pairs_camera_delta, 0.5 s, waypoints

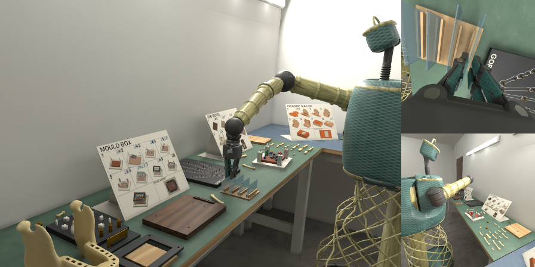R 145 195 1655, -4 98 22, -85 -15 51, 11. Base. Camera 1487, 4 -97 -22

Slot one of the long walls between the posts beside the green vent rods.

position x=+0 y=-10 z=-3 rotation rx=+0.5 ry=-0.5 rz=-0.1 grip=-11
